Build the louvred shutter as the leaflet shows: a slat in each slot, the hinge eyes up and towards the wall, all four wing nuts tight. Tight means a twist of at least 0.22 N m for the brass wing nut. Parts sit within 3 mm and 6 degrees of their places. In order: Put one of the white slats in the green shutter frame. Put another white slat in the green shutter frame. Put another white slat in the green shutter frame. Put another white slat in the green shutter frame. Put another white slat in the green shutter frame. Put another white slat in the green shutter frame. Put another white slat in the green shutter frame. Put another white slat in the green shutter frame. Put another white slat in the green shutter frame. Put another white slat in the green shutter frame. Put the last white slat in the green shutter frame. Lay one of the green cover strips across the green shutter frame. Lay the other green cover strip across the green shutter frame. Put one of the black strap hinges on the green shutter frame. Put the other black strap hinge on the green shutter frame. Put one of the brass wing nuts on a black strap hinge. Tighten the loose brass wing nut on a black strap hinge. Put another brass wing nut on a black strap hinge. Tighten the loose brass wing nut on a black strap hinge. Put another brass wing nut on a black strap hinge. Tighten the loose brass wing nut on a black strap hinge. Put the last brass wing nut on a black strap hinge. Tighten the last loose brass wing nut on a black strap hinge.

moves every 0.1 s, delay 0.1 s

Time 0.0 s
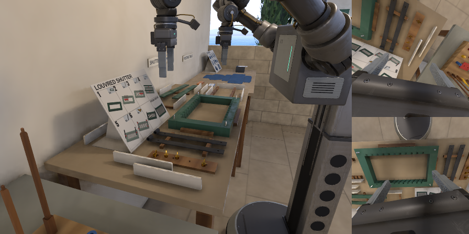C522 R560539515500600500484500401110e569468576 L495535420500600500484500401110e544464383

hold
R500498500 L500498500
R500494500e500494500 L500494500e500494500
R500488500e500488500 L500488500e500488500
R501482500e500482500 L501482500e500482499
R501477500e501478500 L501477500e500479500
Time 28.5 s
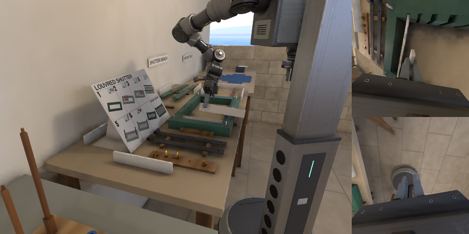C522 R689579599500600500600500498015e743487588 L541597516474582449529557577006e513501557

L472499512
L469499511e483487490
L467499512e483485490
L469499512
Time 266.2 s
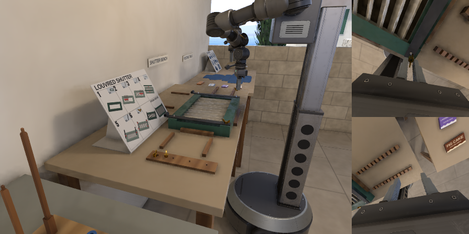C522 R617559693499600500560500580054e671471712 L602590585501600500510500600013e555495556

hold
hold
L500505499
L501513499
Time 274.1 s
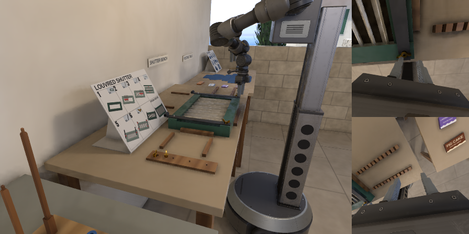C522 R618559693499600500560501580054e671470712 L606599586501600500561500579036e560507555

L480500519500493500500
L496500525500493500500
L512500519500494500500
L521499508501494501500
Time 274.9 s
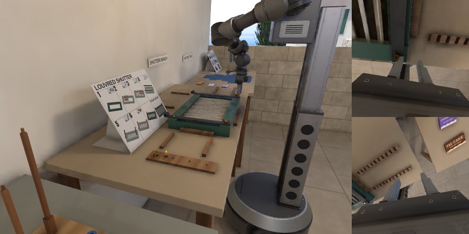C522 R618559694500600500560501580054e671470712 L607600591500600501545500589036e563506558

L480500482499492500500
L471501495499493500500
L471501510500493501500
L481501521500493501500
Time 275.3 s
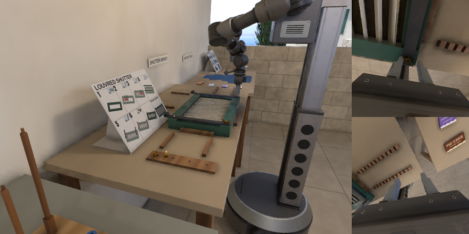C522 R618559693499600500560500580054e671470712 L600600587501600500536500593036e558507552

L498500523500493500500
L512499519500494500500
L521499510500493500500
L526499500500493500500
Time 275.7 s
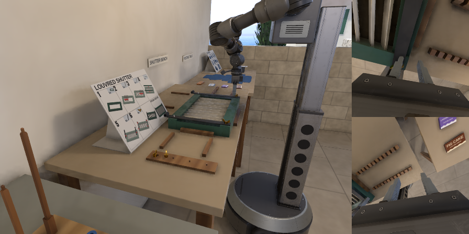C522 R617559693500600500560500580054e671470712 L600600594500600499527501596037e560506555

L521499489501493500500
L509499480501493500500
L493500479500493500500
L481501485499494499500
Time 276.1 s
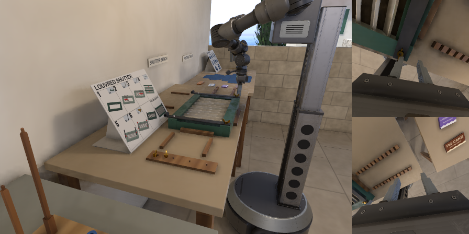C522 R618559694499600500560501580054e671470712 L606600590500600501518499598035e562509556

L471501494499493500500
L467501504499493502500
L478500516500494501500
L493500525500494501500
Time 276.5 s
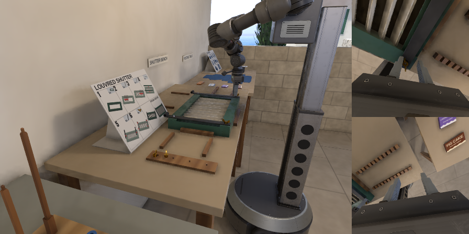C522 R618559693499600500560500580054e671470712 L597600588500600499508501600037e557508550

L511500522500493500500
L523500512500493500500
L525499497500493500500
L521499486501493500500e503504501
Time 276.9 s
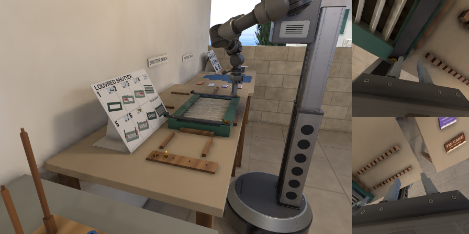C522 R618559694499600500560501580054e671470712 L601600595500600499499501600036e561509555

L505500479501493500500e494498495
L492501478500494500500e486492490
L481502483499494500500e483491487
L469501488499493501500e482491485
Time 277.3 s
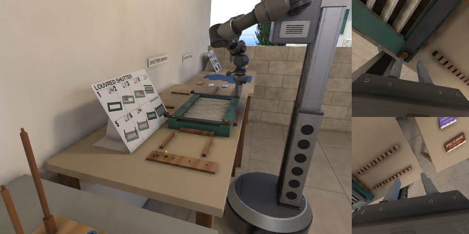C522 R618559693499600500561501580054e671470712 L604600589501600501490499599036e560509554

L473500495
L484500498500498500500
hold
hold
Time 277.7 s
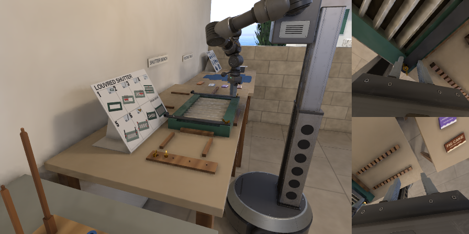C522 R617559693500600500560500580054e671471712 L594600586500600500484500599036e554506549

hold
hold
L502500500
L510502497
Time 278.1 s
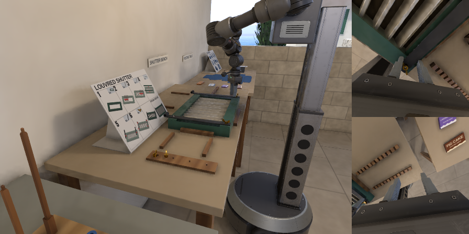C522 R618559693499600500560500580054e671471712 L595600586500600500484500599036e554506549

L518504495
L516503495
hold
hold
